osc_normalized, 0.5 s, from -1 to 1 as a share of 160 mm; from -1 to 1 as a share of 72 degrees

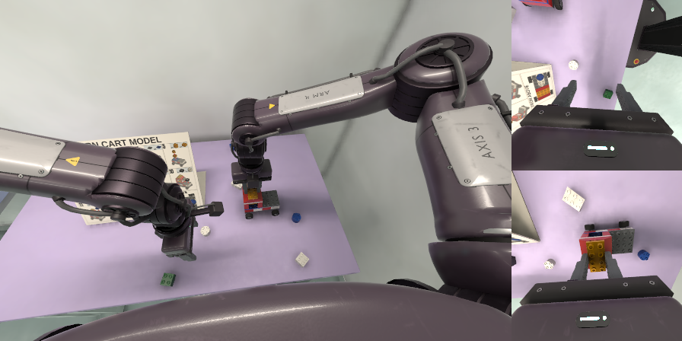R 451 -33 138, 1 0 -100, 2 -100 0, 31. L 295 137 172, 0 0 -100, -100 -2 0, 75. Base. Camera 129 -8 665, 60 -7 -80, -12 -99 0

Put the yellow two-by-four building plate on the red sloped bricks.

[-0.002, -0.002, -0.067, 0.000, 0.000, 0.000, 0.67, -0.003, 0.001, 0.001, 0.000, 0.000, 0.000, -0.36, 0.000, 0.000, 0.000]
